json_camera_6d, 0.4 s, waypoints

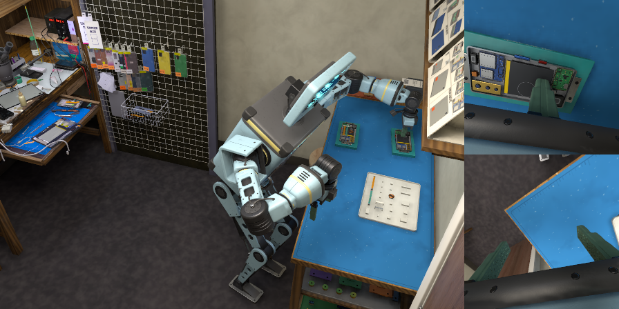R 336 201 1730, 0 76 65, 61 -51 60, 110. L 879 -104 2348, -1 77 64, 23 -62 75, 0. Base. Camera 2329, 0 -76 -65
{"right": {"position": [0.336, 0.201, 1.730], "rotation": [-0.790, -0.397, 0.467, 0.613, -0.511, 0.603], "gripper": 0.110}, "left": {"position": [0.879, -0.104, 2.348], "rotation": [-0.973, -0.156, 0.172, 0.232, -0.624, 0.746], "gripper": 0.000}, "base": [0.000, 0.000, 0.000]}

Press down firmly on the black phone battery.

{"right": {"position": [0.336, 0.201, 1.730], "rotation": [-0.790, -0.397, 0.467, 0.613, -0.511, 0.603], "gripper": 0.110}, "left": {"position": [0.879, -0.099, 2.353], "rotation": [-0.973, -0.156, 0.171, 0.231, -0.625, 0.746], "gripper": 0.000}, "base": [0.000, 0.000, 0.000]}
